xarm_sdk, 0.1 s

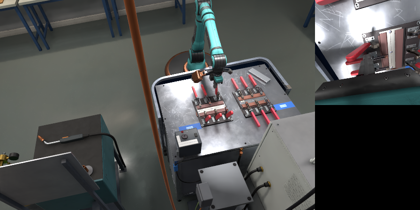R 701 -263 124, 0 0 -100, 97 -26 0, 0. Base. Camera 1590 -1020 1340, -60 21 -77, 44 90 -9
arm.set_servo_cartesian([701.4, -263.2, 124.2, -179.8, 0.1, 74.9])
arm.set_gripper_position(0)
base.move(0.0, 0.0, 0.0)

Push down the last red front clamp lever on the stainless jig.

arm.set_servo_cartesian([674.4, -235.7, 108.6, -179.9, -0.2, 74.9])
